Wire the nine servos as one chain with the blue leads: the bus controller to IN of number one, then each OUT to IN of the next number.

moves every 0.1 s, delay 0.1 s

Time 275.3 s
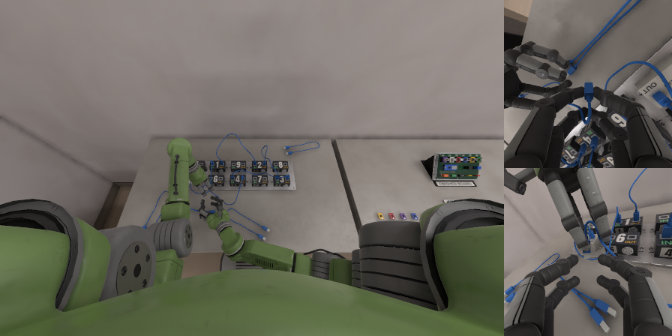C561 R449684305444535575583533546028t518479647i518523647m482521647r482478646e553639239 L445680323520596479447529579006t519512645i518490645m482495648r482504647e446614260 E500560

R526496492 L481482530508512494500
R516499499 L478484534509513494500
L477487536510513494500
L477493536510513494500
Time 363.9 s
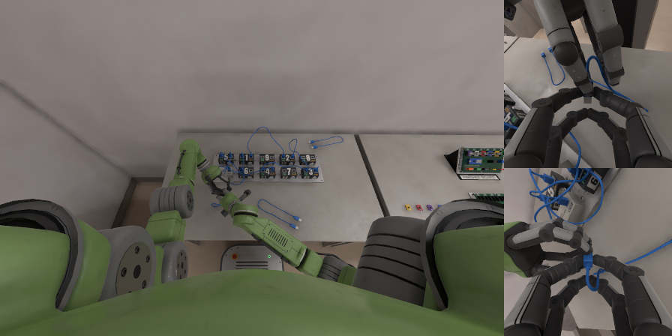C561 R466683312458574552555567449007t518489646i518513646m482505647r482495647e556636235 L467687321556566449418535456008t519511645i518487645m482495645r482504645e442613283 E500560

Rm500457465
hold
hold
hold
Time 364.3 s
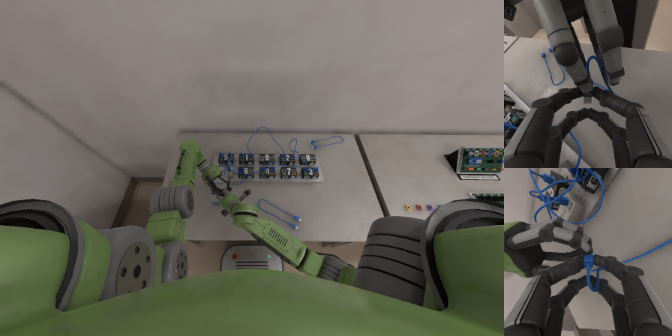C561 R466683312458574552555567449006t518490645i518512646m482504647r482495647e556636235 L467687321556566449418535456008t519511645i518487645m482495645r482504645e442613283 E500560

Lt499478489i501533480m500530480r500470480
Lt500492497i500513495m500511495r500489495
Lt500501500i500500501m500499500r500501500
Lt500501500i500499500
Lt500501499i500499499m500499499r500501499
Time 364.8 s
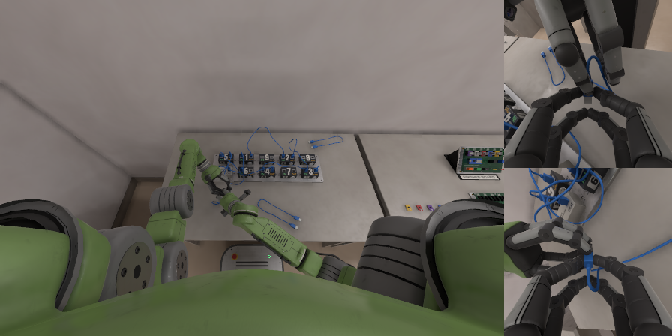C561 R466683312458574552555567449006t518490645i518512646m482504647r482495647e556636235 L467687321556566449418535456011t519513646i518486646m482494646r482506646e442613283 E500560

Lt500502499i500498499m500499499r500501499
Lt500505500i500496500m500494500r500506500
Lt500506501i500494501m500490501r500510501
Lt500503501i500496501
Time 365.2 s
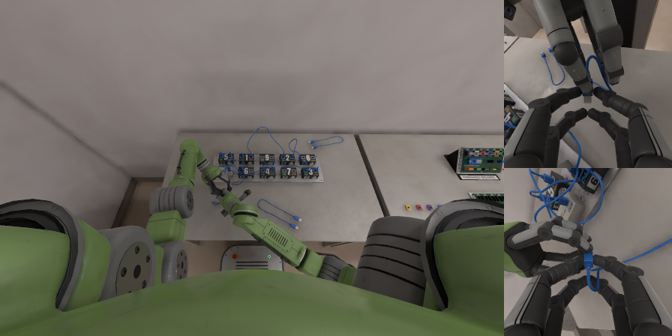C561 R466682312458574552555567449006t518490645i518512646m482504647r482495647e556636235 L467687321556566449418535456017t519516645i518483646m482491645r482508645e442613283 E500560

Li500499501m500494501r500507501
L499499500t500502500i500499500m500494500r500506500
L494497508m500495500r500505500
R501500499499501500500e500499500 L489495516501499501500e494500514
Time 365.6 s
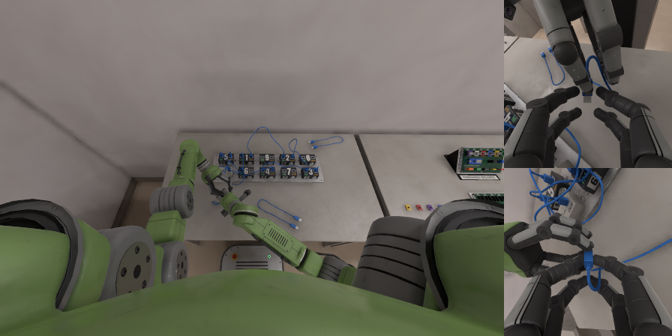C561 R466682312458574552555567449006t518490645i518512646m482504647r482495647e556636235 L467687321556566449418535456024t519519646i518480647m482483646r482517646e442613284 E500560

R504498503496503501500e497500501 L490497517505498504500
R509496508492505502500e494500501 L492501513510497507500
R516494514487509504500e490499503 L489502508514496510500
R521493519482512505500e485498507 L485500504516496512500
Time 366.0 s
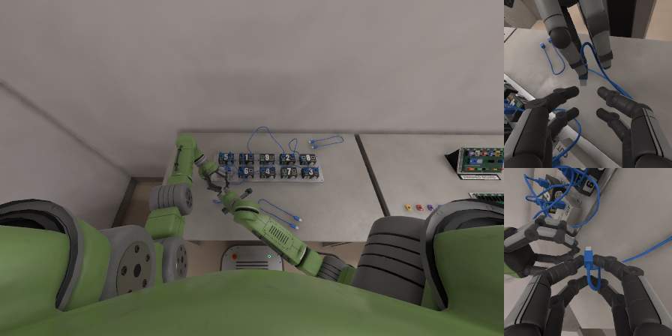C561 R468682313459577549551564443006t518490645i518512646m482504647r482495647e555636234 L463686328553572456417534456026t519521646i518479647m482479646r482521646e441614284 E500560

R523492521479513505500 L484499501515496511500
R523492523479514505500 L486499499512496509500
R523493524479515504500 L491499499507497505500
R523494524479515502500 L497499500503499502500
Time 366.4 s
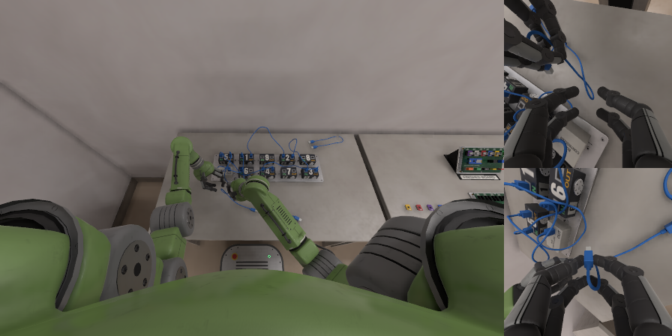C561 R478679323459585533533547418006t518490645i518512646m482504647r482495647e548635240 L456687330543587476415530458026t519521646i518479647m482478646r482521646e443620271 E500560

R522495525479515501500 L500500500
R522496526480516501500
R521498528480516500500
R518502530482514499500
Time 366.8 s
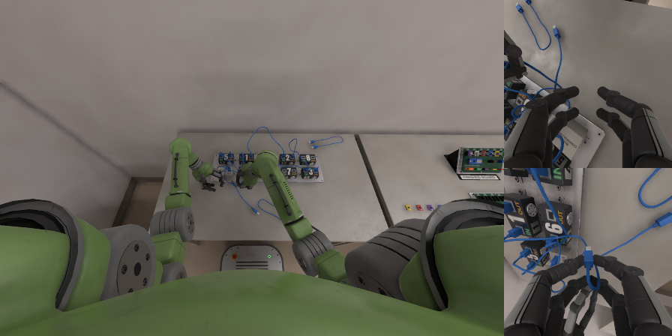C561 R487677333462591514511520403006t518490645i518512646m482504647r482495647e542631253 L455687330541588478414530458026t519521646i518479647m482478646r482521646e443620269 E500560

R513508536489509499500
R507513540
R503510535
R501505525
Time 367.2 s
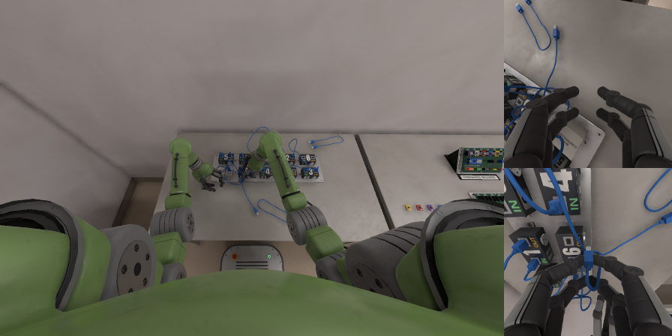C561 R493680346463593503497502400006t518490645i518512646m482504647r482495647e538626272 L455687330541588478414530458026t519521646i518479647m482478646r482521646e443620269 E500560

R500502512
R500501502
R501501498
R501501498
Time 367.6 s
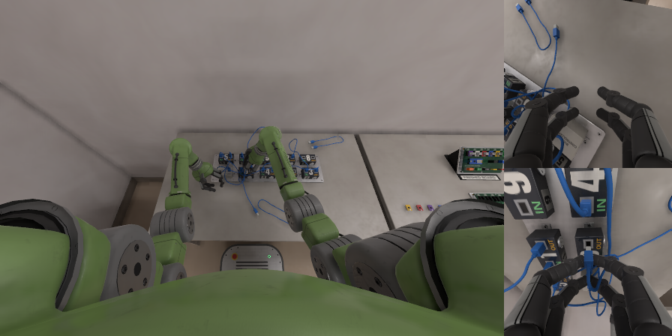C561 R494683355463593503497502400006t518490645i518512646m482504647r482495647e537624278 L455687330541588478414530458026t519521646i518479647m482478646r482521646e443620268 E500560

R500501499
hold
hold
hold
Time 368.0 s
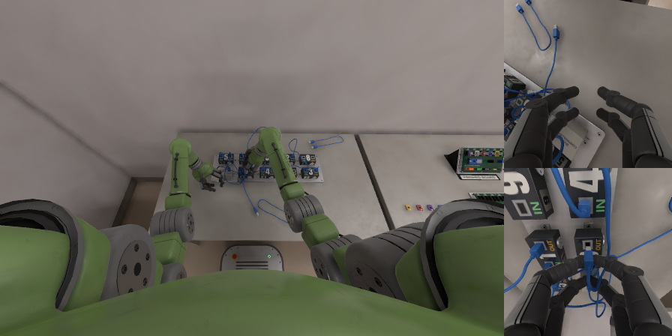C561 R493683355463593503497502400006t518490645i518512646m482504647r482495647e537625278 L455687330541588478414530458026t519521646i518479647m482478646r482521646e443620268 E500560

hold
hold
hold
R501500499
R502500499
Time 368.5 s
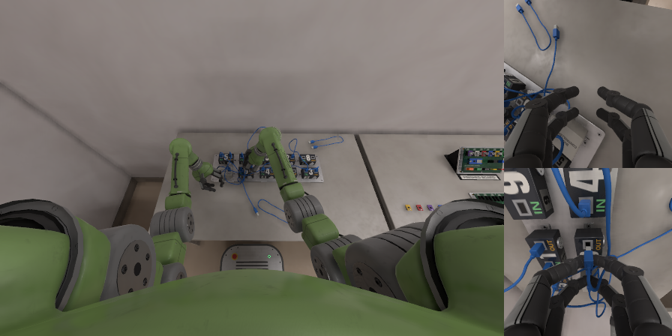C561 R493683355463593503497502400006t518490645i518512646m482504647r482495647e537625278 L455687330541588478414530458026t519521646i518479647m482478646r482521646e443620268 E500560

hold
hold
hold
R501502500499499500500
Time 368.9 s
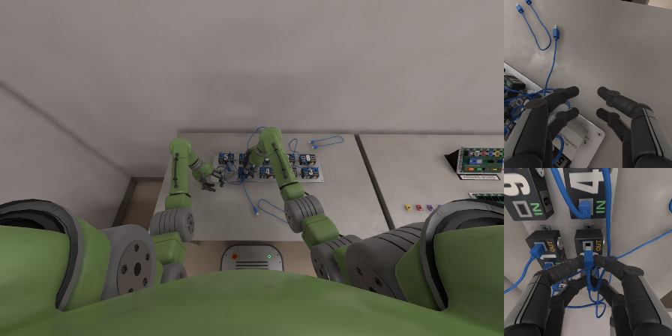C561 R494683355463593503497502400006t518490645i518512646m482504647r482495647e537625278 L455687330541588478414530458026t519521646i518479647m482478646r482521646e443620268 E500560

R501506501498498501500
R501506501
R500504499
R499503499
